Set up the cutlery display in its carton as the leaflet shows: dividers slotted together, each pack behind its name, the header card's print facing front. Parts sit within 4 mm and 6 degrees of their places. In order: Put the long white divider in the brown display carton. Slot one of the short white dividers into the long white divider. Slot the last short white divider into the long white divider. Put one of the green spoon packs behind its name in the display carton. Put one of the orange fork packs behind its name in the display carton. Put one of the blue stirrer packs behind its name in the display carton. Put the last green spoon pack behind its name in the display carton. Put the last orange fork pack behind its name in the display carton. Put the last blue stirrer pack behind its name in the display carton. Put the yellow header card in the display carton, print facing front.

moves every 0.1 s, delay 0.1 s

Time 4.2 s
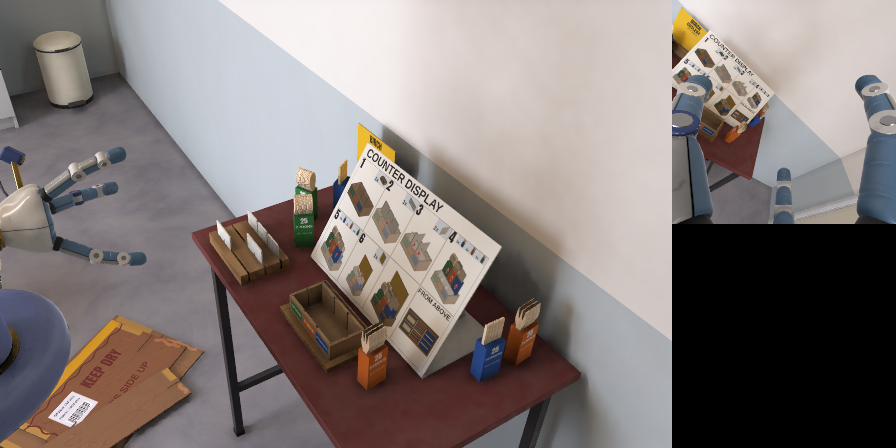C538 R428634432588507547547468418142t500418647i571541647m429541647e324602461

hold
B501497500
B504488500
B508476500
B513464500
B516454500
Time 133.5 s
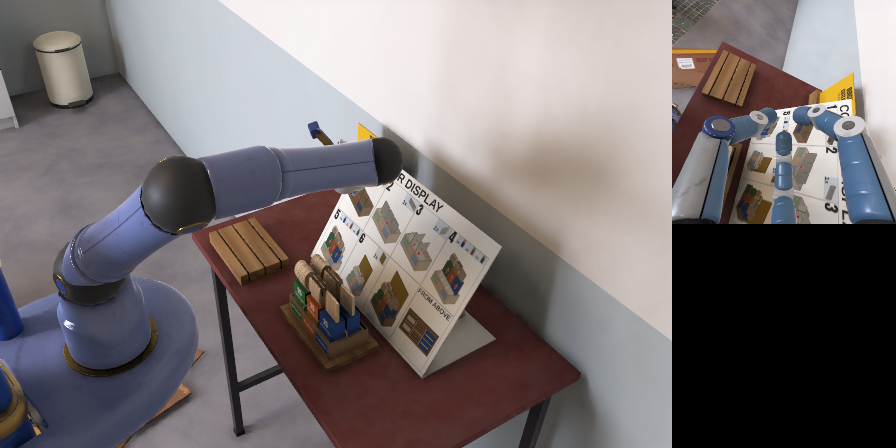C538 R499674516470558576592496540020t500483647i517509646m483509647e453622418

B536540500
B530533500
B522524500
B514515500
hold
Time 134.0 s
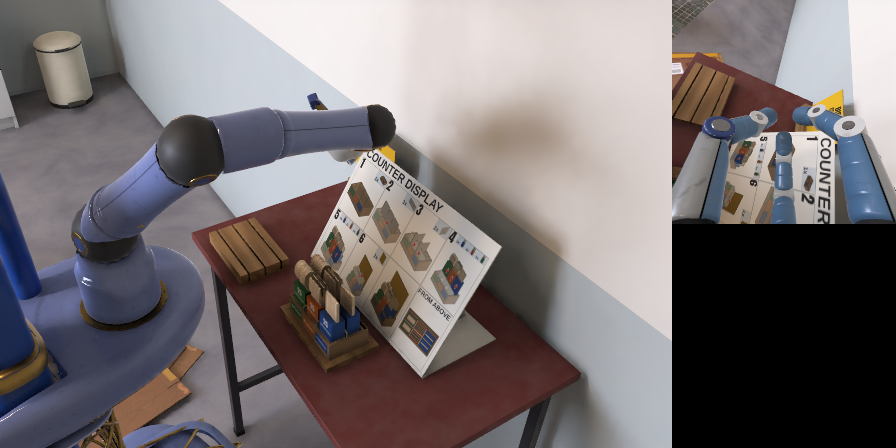C538 R498674539470558575592496540020t500483647i517509646m483509647e452622444

hold
hold
hold
hold
hold
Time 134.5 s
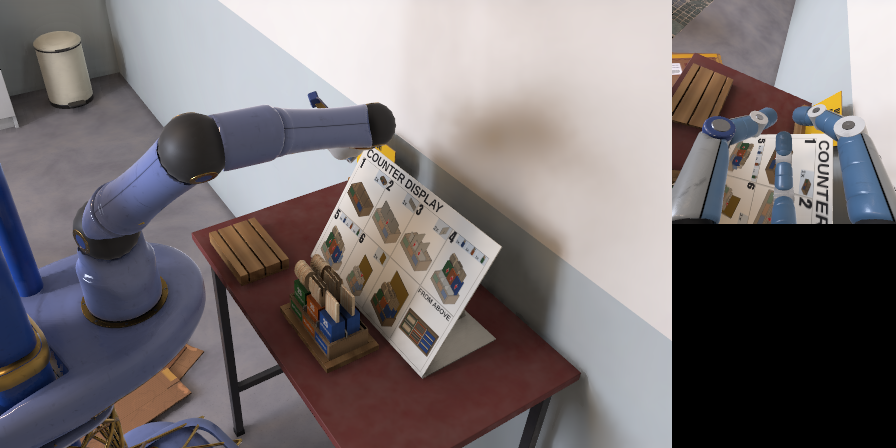C538 R498674540470558576592496540020t500483647i517509646m483509647e452622446

R502500505499500499500t500498500
R505500512497500497500t500492500i505503501m495503500
R510501523494501494500t500487500i509506501m491506500
R514501533491501492500t500484500i513508500m487508500
R517503542487501488500m490506500
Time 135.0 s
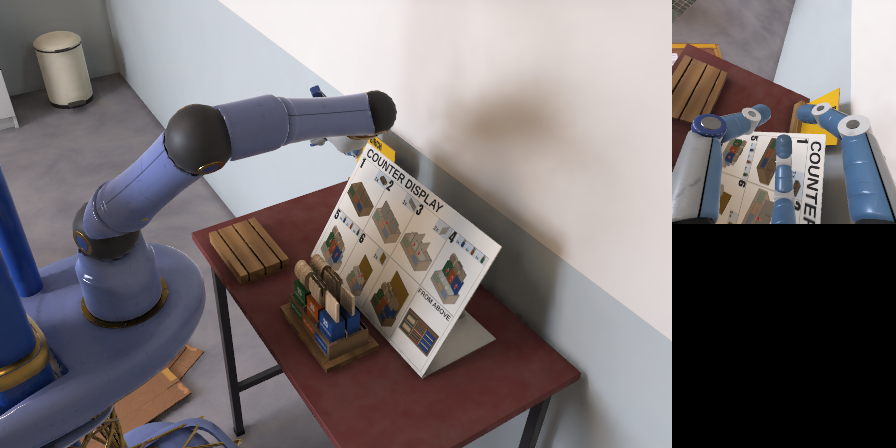C538 R501675547473564572591493540036t500473647i522513647m478513647e454621450

R519504547484502485500
R519507548483502483500
R519510546482502482500
R520514543481502481500
R520519541481502481500
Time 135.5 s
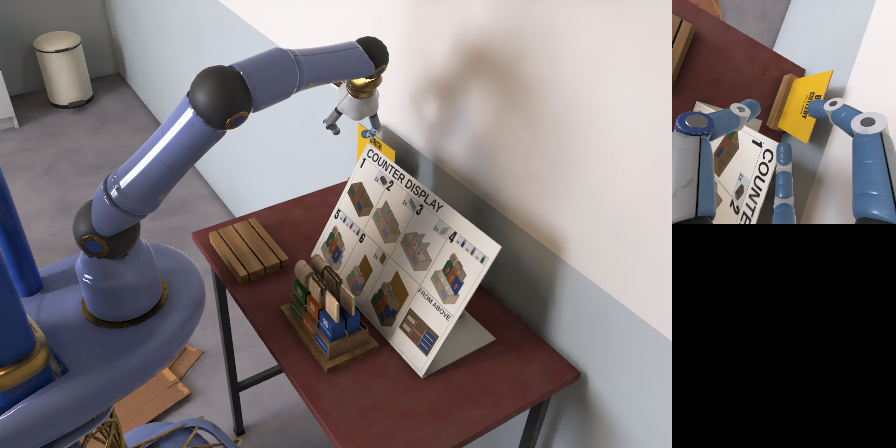C538 R512679569494586551589481542054t500465647i530518646m470518647e458618477

R520525539482502482500
R520529537482502483500
R519530533484501485500
R516528527487501487500
R511521518491501491500
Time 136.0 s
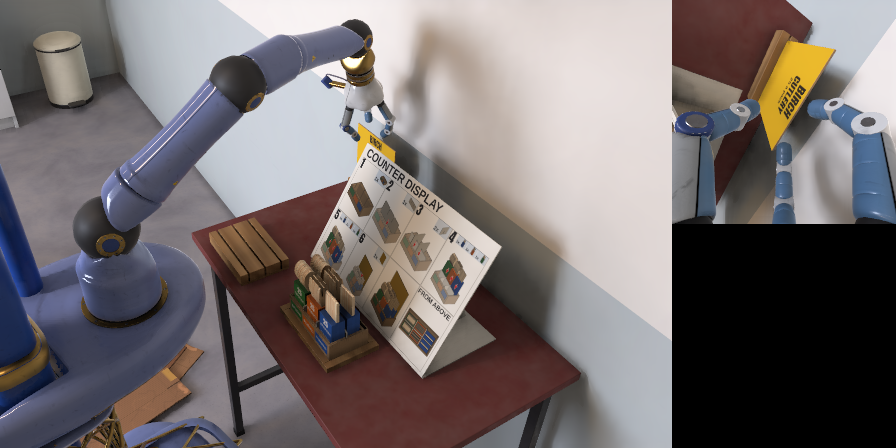C538 R522693587519595523583472548054t500465647i530518646m470518647e460627507

R507513511495501494500
R503507505
hold
R500500500
hold
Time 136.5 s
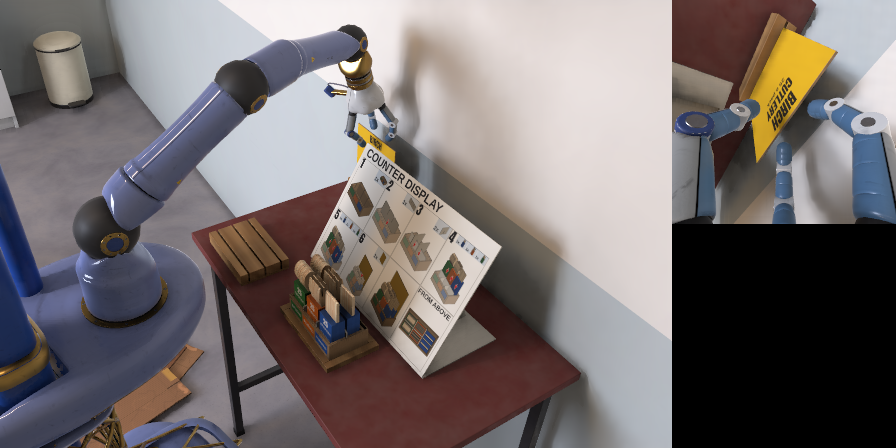C538 R525698591526595516581469549054t500465647i530518646m470518647e460633516

R500501500
R499505500
R498510500e504502498
R498513501
R499513500
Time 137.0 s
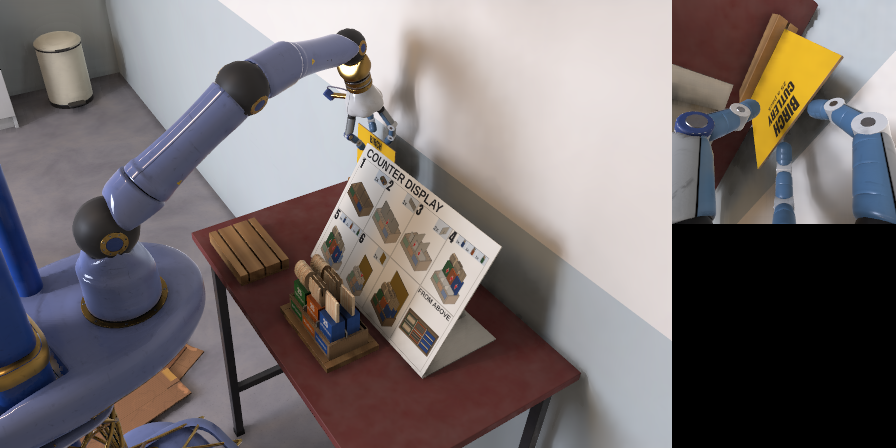C538 R524701591526595516581469549054t500465647i530518646m470518647e460634516

R499508500
hold
hold
hold
hold
hold
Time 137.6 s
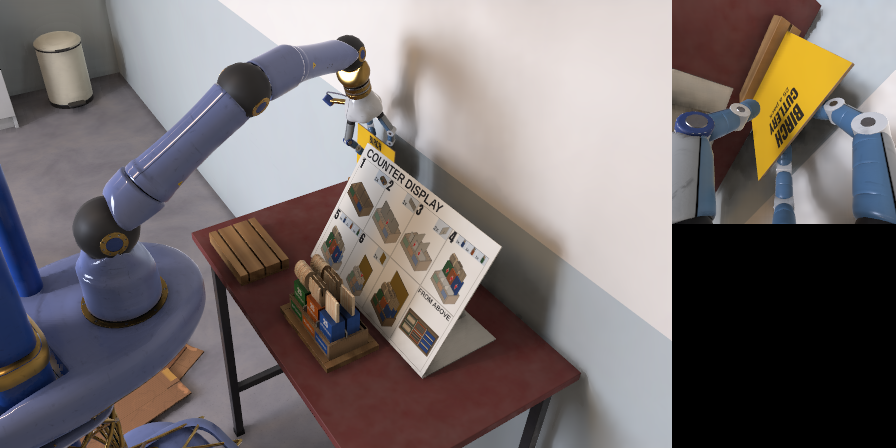C538 R524704592526595516581469549054t500465647i530518646m470518647e461634515

hold
R500500501
hold
hold
hold
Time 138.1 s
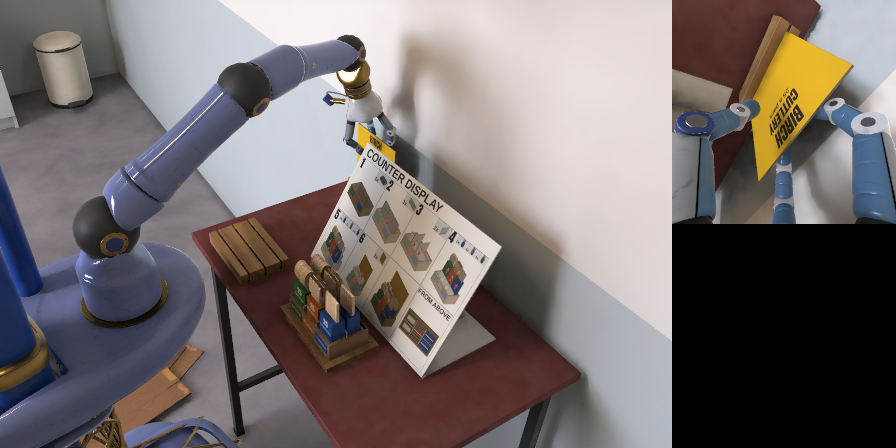C538 R524704592526595516581469549054t500465647i530518646m470518647e461634516

Rt500507500i494497500m504497500
Rt500509503i491495500m509495500
Rt500514500
Rt500517498
Rt500520495
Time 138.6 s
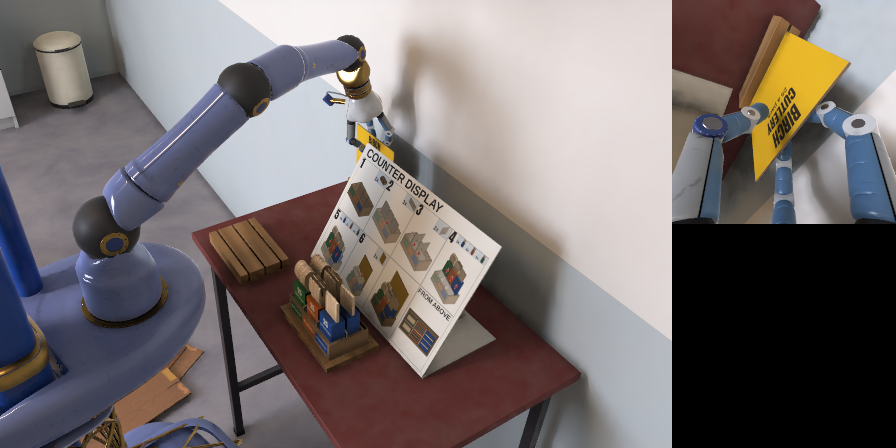C538 R524704592526595516581469549038t500474649i523514647m476514647e461634516

Rt500518495m501499500
Rt500516494
Rt500510496
Rt500510495i500499500
Rt500511495i500497500m500498499
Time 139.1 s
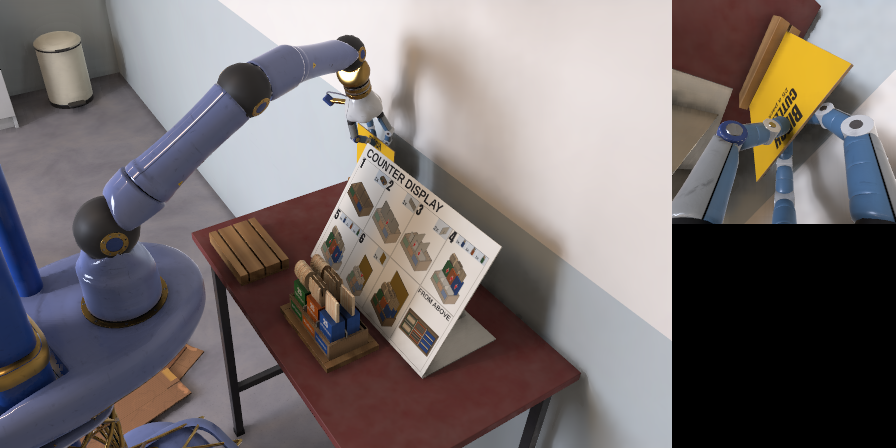C538 R524704592526595516581469549019t500498642i521514647m479514647e461634516

Rt500512495i500495500m500496499
Rt500511495i499493500m501494498
R500499500i499490499m501491498
R500495500t500508494i498488498m501488498
R500491500
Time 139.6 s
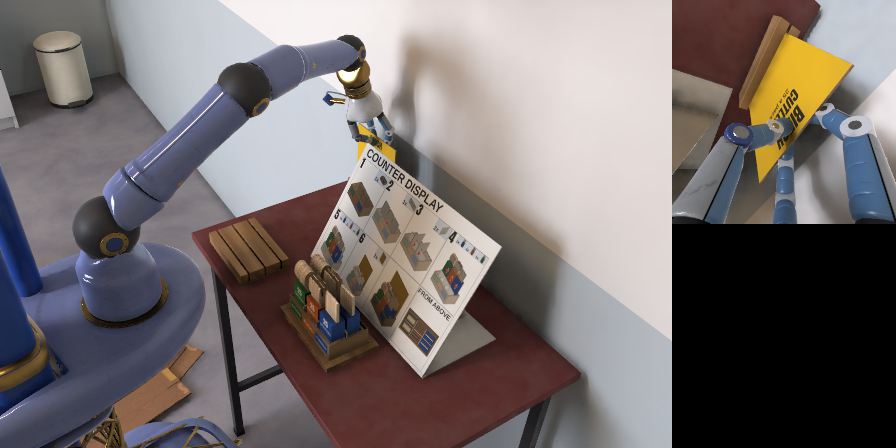C538 R524704592526595516581469549020t500502643i522515648m478515647e461634516

R500483500
R500477500
R500474500
R500475500
R500480500
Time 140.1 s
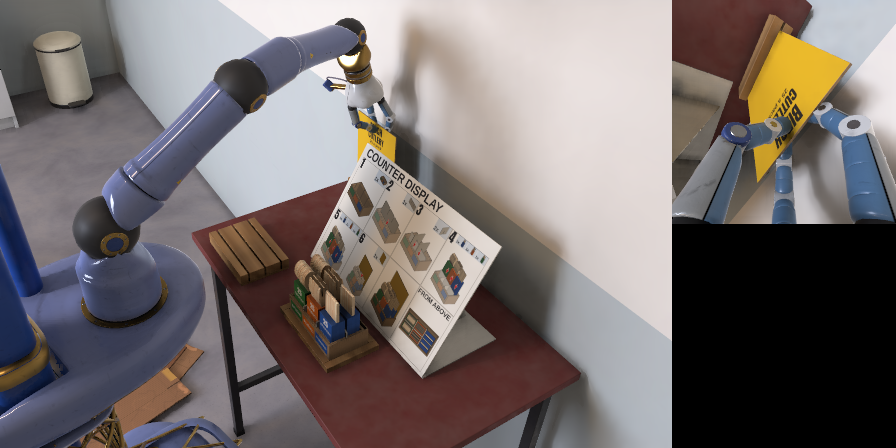C538 R524693592526595516581469549018t500500643i522513648m478513647e460633516

R500487500
R500494500
hold
hold
R496498498500500501500
R490494497500500502500
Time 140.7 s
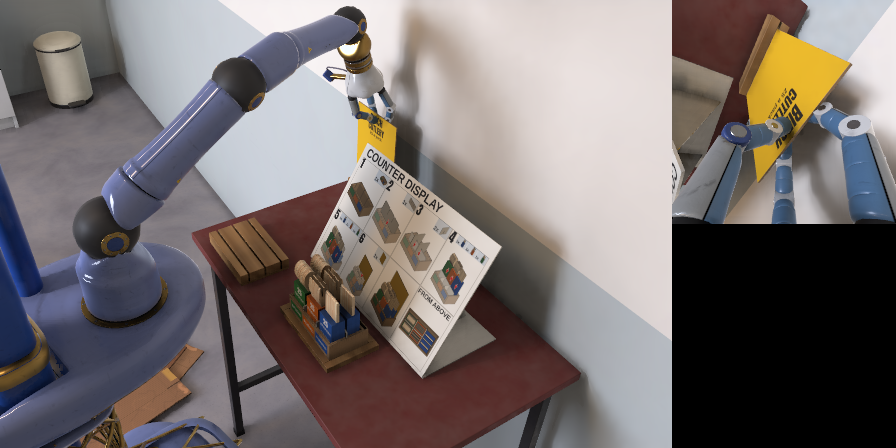C538 R524688592526595516581469549018t500500643i522513648m478513647e459632517

R481488495500499504500
R473483493501499505500
R465478488501499507500
R460475483501500509500
R460475476501499509500
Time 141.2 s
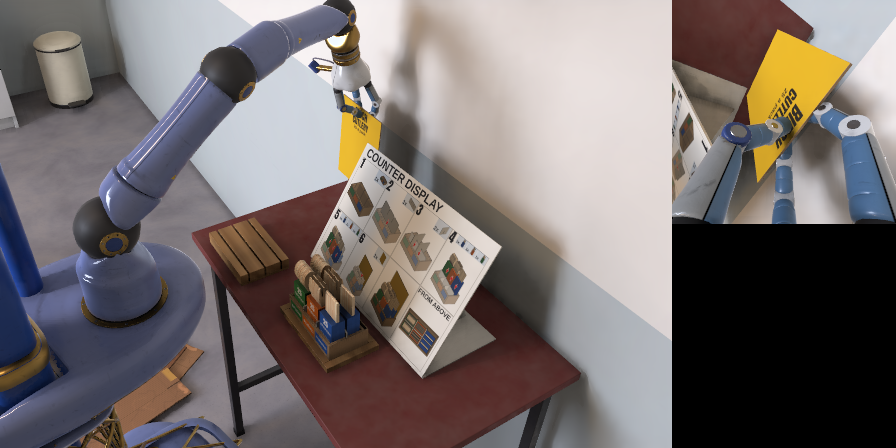C538 R513682589519596518583474550018t500500643i522513648m478513647e455624511

R463477470500499508500e483473467
R470481462500499507500e481475465
R477487457500500506500
R485494452
R490498449
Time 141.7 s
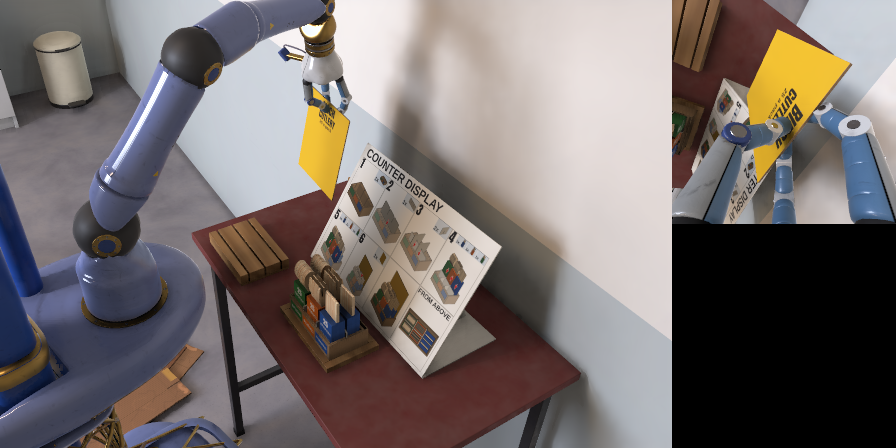C538 R496672572508598519585483550018t500500643i522513648m478513647e443610494

R497502446
R501505446498500500500
R505508446498500498500
R507510446498500496500
R509510447498500495500
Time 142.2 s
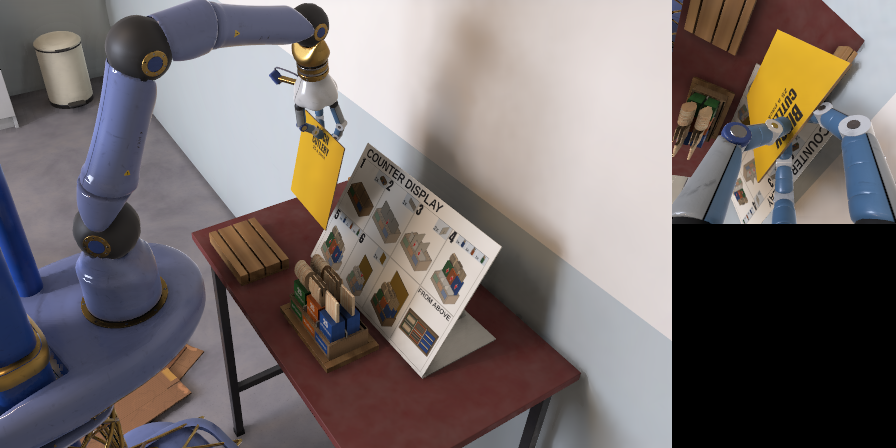C538 R494674545509598518585483550018t500500643i522513648m478513647e427601482

R511510448498501495500
R513510448498501494500
R513510448498501493500
R512510448498501493500
R512510450498501494500
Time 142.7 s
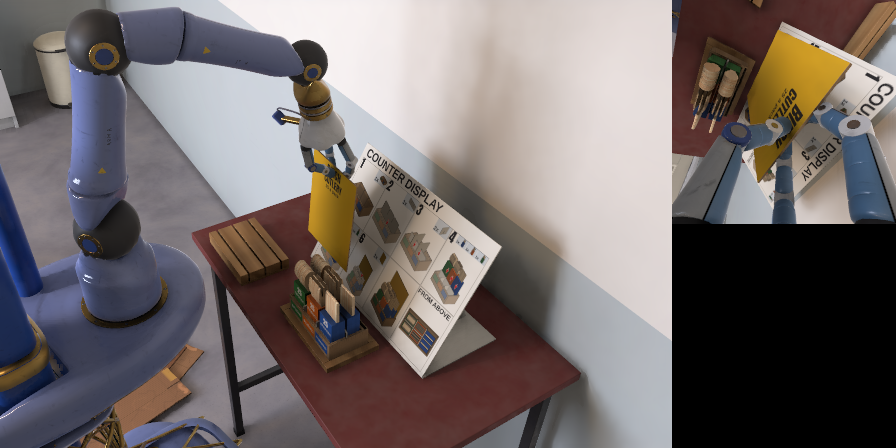C538 R500679520518597516583476550018t500500643i522513648m478513647e415598479

R510512456498501495500
R508513464498501496500
R505511476498500497500
R503508486499500498500
R501504493
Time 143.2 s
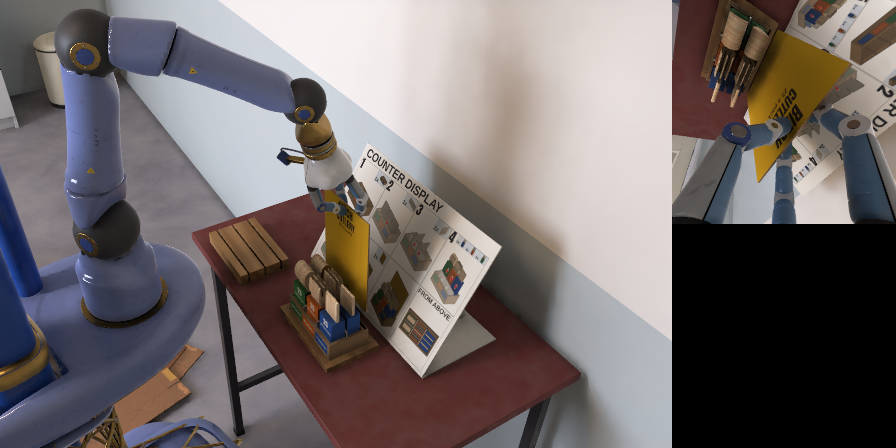C538 R505685497527595514581470550018t500500643i522513648m478513647e413598478

hold
hold
hold
R499503500
R497506498
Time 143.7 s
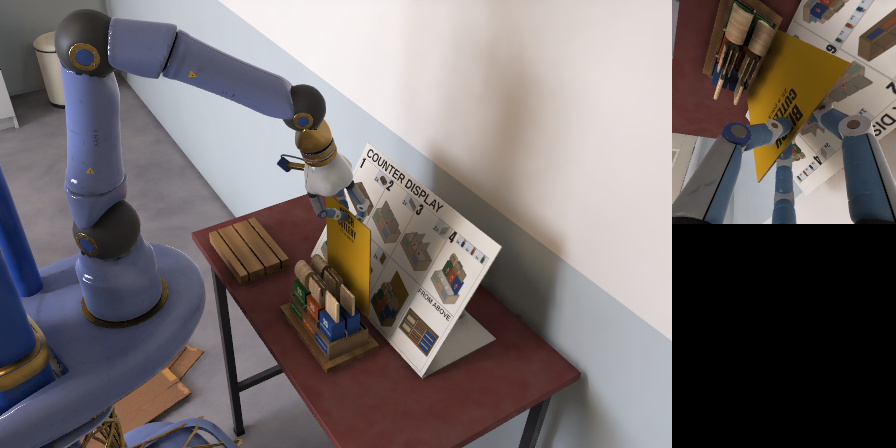C538 R506686495528595513581469550018t500500643i522513648m478513647e413598478

R497508497
R497508497
R498507498
R499506499
R499506500
